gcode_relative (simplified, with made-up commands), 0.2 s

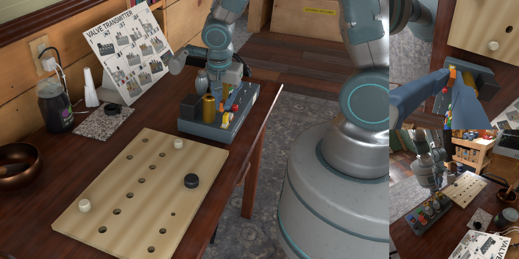R 424 -42 154, 4 -19 -98, 98 22 0, 11. Camera -32 693 696, 48 -64 -59, -80 -60 0

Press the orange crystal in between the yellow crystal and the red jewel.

G91 G1 X9.7 Y-46.3 Z-4.3 A0.1 B0.0 C0.0 S0.0
